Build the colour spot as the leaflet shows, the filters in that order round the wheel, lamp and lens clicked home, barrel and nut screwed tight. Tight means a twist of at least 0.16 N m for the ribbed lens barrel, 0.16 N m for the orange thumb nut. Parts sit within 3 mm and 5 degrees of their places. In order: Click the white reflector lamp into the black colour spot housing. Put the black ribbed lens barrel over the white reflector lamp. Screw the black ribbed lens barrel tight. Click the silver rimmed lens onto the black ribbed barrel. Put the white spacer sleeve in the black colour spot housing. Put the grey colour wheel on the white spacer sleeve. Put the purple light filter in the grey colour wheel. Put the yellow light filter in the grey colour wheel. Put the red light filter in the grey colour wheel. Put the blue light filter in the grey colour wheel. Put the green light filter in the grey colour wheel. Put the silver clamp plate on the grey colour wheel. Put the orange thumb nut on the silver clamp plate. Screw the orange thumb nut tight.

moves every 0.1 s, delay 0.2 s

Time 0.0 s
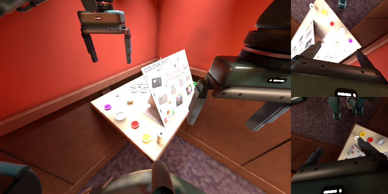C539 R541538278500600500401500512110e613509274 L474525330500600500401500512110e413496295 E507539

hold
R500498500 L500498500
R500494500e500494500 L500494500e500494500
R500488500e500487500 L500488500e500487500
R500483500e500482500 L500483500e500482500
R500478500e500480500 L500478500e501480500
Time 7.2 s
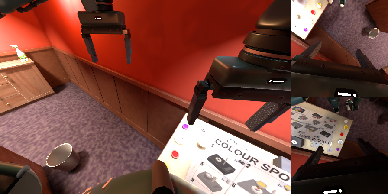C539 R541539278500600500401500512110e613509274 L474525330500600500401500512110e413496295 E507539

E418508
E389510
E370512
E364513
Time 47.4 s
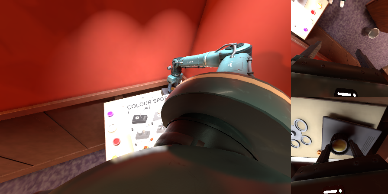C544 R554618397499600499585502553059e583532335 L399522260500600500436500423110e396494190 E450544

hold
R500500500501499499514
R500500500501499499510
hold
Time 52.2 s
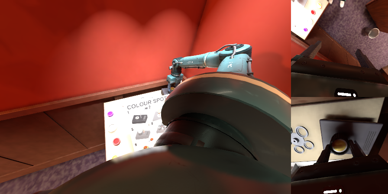C544 R554618397499600499589502545057e583533335 L399522260500600500436500423110e396494190 E450544

hold
R501500501501500499500
R500500501500495499500
R500500500500475500500
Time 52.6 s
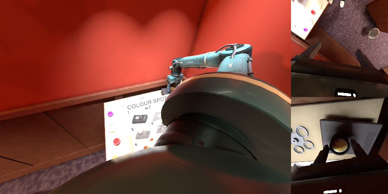C544 R554618397499600499589501545069e583532335 L399522260500600500436500423110e396494190 E450544

R500500500499456500500
R500499500499448500500
R500500500499446501500
R500500500499446501500
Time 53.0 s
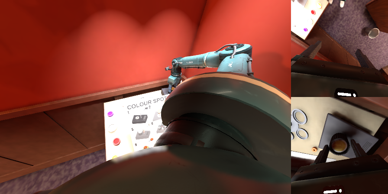C544 R554618397500600500568500574069e583532335 L399522260500600500436500423110e396494190 E450544

R500500500498446500500
R500500500498446500500
R500500500499447501500
R500500500499447501500
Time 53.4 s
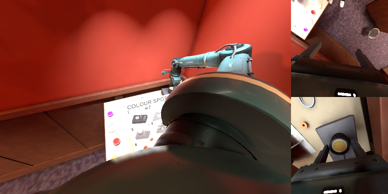C544 R554618397500600500482500598069e583532335 L399522260500600500436500423110e396494190 E450544

R500500500499446500500
R500500500499446500500
R500500500499446500500
R500500500498446500500
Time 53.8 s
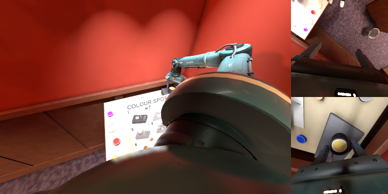C544 R554618397500600500416500554069e583532335 L399522260500600500436500423110e396494190 E450544

R500500500498452500500
R500500500499472501500
R500500500500490500500
hold
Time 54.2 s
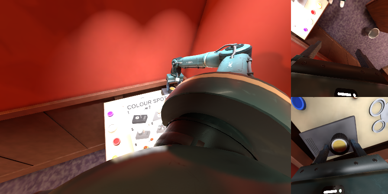C544 R554618397500600500401500483069e583533335 L399522260500600500436500423110e396494190 E450544

R500500500500501500460
R500500500500501500460
R500500500500500500460
R500500500500500500460
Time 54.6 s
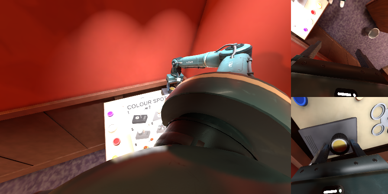C544 R554618397500600500402500480062e583532335 L399522260500600500436500423110e396494190 E450544

R500500500500505500490
R500500500501522500490
R500500500501538500490
R500500500501545500500
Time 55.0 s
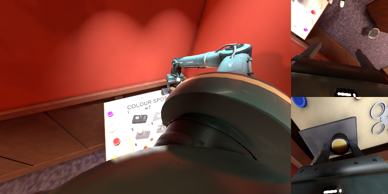C544 R554618397500600500401500487059e583532335 L399522260500600500436500423110e396494190 E450544

R500500500501547500500
R500500500501547499500
R500500500501546499500
R500500500502546499500
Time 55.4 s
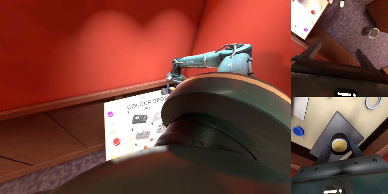C544 R554618397500600500415500553059e583532335 L399522260500600500436500423110e396494190 E450544

R500500500502547499500
R500500500501547500500
R500500500501542500500
R499500500502525500500
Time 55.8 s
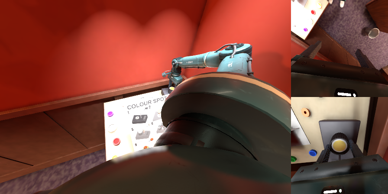C544 R554618397501600500461500592059e583532335 L399522260500600500436500423110e396494190 E450544

R500500500501509500500
R500500500
hold
R500500500501502500515
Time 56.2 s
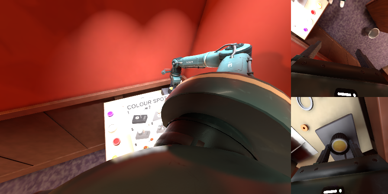C544 R554618397500600500499500600059e583532335 L399522260500600500436500423110e396494190 E450544

R500500500501502500510
hold
hold
R500497500
R499482500
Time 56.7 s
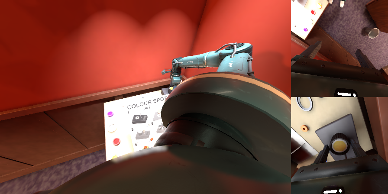C544 R554618397500600500500500600069e583532335 L399522260500600500436500423110e396494190 E450544

R494469497500500500507e506489495
R480468487
R466473478
R459478473
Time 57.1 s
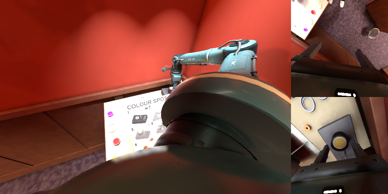C544 R554613396500600500501500600069e585529333 L399522260500600500436500423110e396494190 E450544

R457481472
R457483471500500500500
R457483471
R456483471
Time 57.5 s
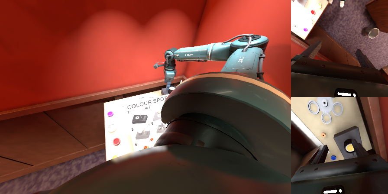C544 R536601385500600500501500600076e586525332 L399522260500600500436500423110e396494190 E450544

R456482471
R457483471
R457483472
R456483472500500501500
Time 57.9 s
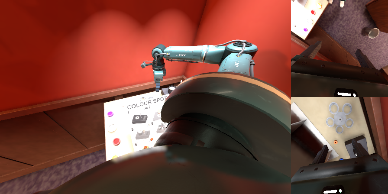C544 R517593371500600500500500600076e583532335 L399522260500600500436500423110e396494190 E450544

R456483471
R457483471e459524516
R456483471e456511516
R456483471e454501515
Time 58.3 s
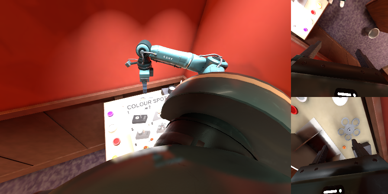C544 R498585358500600500500500600076e570547342 L399522260500600500436500423110e396494190 E450544

R456483470e455492514
R456483470e453487511
R457482471e453483508
R457482471e454476505
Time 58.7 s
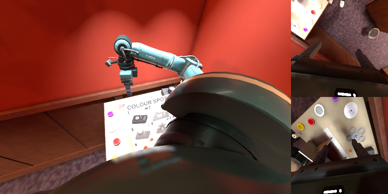C544 R479577345500600500500500600076e550549349 L399523260500600500436500423110e396494190 E450544

R456485471e457473502
R457494471e458474498
R462508473500499501500e466477496 Le500500501
R476529483e482493497
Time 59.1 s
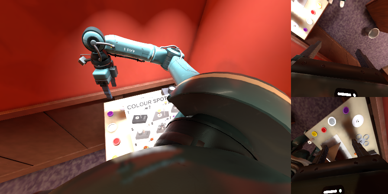C544 R460569332501600500500500600076e528539351 L399522260500600500436500423110e396494190 E450544

R490546493e496512499
R498555498
R500556499
R501556499
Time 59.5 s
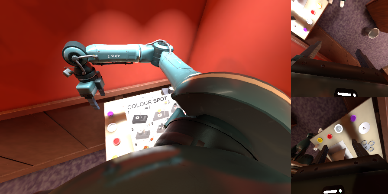C544 R449581325501600501499499600076e519536350 L399522260500600500436500423110e396494190 E450544

R501555500
R501555499
R501553499
R501545500
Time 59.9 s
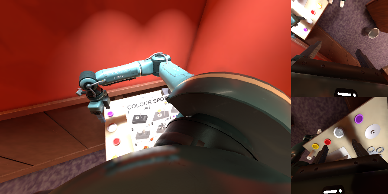C544 R449605325501600500499500600076e519547349 L399523260500600500436500423110e396494190 E450544

R500535500500499501500
R500519499
hold
hold
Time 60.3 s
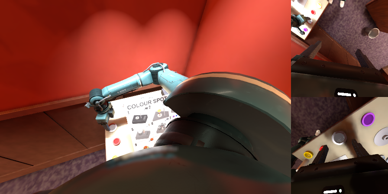C544 R449626325500600500499500600076e519556347 L399523260500600500436500423110e396494190 E450544

hold
hold
hold
R500500500e498495501
Re494484503
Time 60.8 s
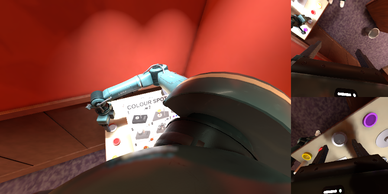C544 R449627324500600500499500600076e519557347 L399523260500600500436500423110e396494190 E450544

Re490474504
Re489472503
R500500499499500500500e487472501
Re488472500
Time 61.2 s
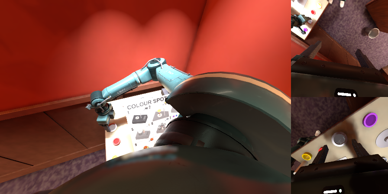C544 R449627324500600501499499600076e517550348 L399523260500600500436500423110e396494190 E450544

Re486471498
Re485472496 Le500500499
R501500499500500499500e484473494
Re483472492
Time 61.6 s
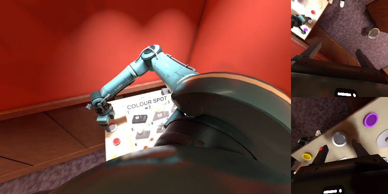C544 R449627324500600500499500600076e511537348 L399522260500600500436500423110e396494190 E450544

Re482473490
Re481475488
Re485483490
hold
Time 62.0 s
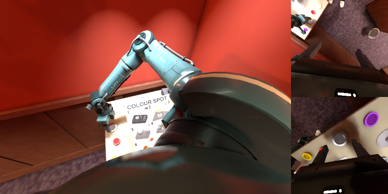C544 R449627324500600500499500600076e503525344 L399522260500600500436500423110e396494190 E450544

hold
hold
R500509500
R500518500e501522504
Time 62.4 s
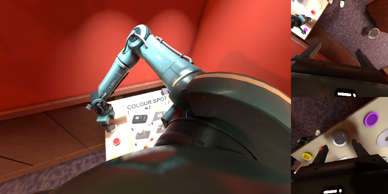C544 R449627324500600500499500600076e500521342 L399522260500600500436500423110e396494190 E450544

R500521500e505526506
R500519500e504523504
R500516500e505522504
R500513500e506518503
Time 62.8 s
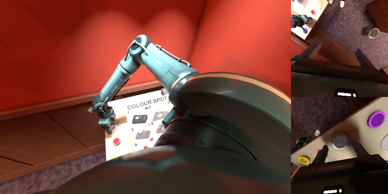C544 R449634324500600500499500600076e500528343 L399522260500600500436500423110e396494190 E450544

R500508501e502510501
Re500504500
hold
hold
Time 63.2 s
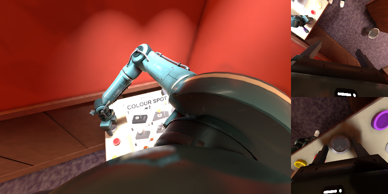C544 R449639325500600500499500600076e502536344 L399523260500600500436500423110e396494190 E450544

R500500500
R499500501500500500460e505505502
R499499501500500500460
R500500501500500500460
R500500500500500500460
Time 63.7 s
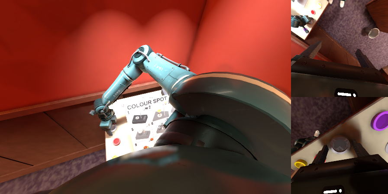C544 R448639325500600500499500600072e503537344 L399523260500600500436500423110e396494190 E450544

R500500500500500500460
R500500500500500500490
R500498500500500500490
R501485501500500500490e511496505
R503469503e518490508
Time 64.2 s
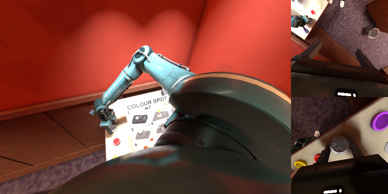C544 R448639325500600500499500600059e503537344 L399523260500600500436500423110e396494190 E450544

R512461509
R523462516
R533473522e546488511
R540484527e555499510
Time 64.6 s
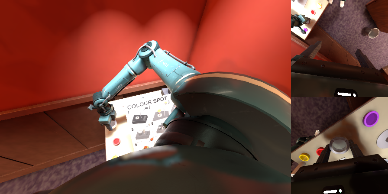C544 R451627327500600500499500600059e510532347 L399522260500600500436500424110e396494190 E450544

R544490530
R545492530e554504501
R544492529e556505497
R544491530e552504493
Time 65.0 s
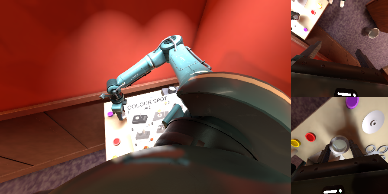C544 R468619338500600500499500600059e533530351 L399523260500600500436500423110e396494190 E450544

R544491530
R545492529
R544491529
R544491529
